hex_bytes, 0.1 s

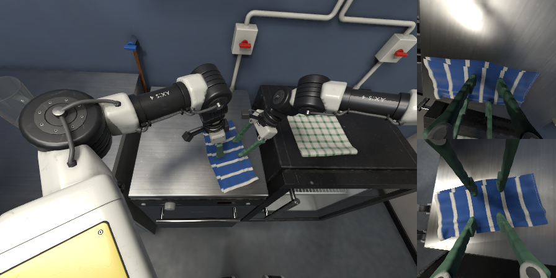R 169 622 377, -40 91 -11, -26 1 97, 50. L 80 618 368, 19 98 6, -26 -1 97, 50. Camera 1498, 6 84 55, 100 -7 0

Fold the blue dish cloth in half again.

7EE8178227FF8057F098080B7DD82A81280E7E9998
